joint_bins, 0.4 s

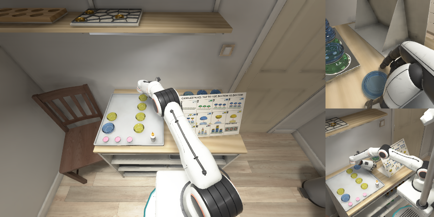R joints -24 71 54 -70 108 152, 705 84 22, 35 -41 -84, -77 -64 -1, 67, tips 21 6 177, 21 126 178, 9 62 105, -14 57 94, -30 55 85. Torso joints 586. Base. Head 0 50. Camera 19 158 828, 64 0 -77, 0 -100 0

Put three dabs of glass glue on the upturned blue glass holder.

129 120 133 127 131 121 125 128 128 128 128 128 128 128 128 128 128 128 128 128 128 128 128 128 128 128 128 128
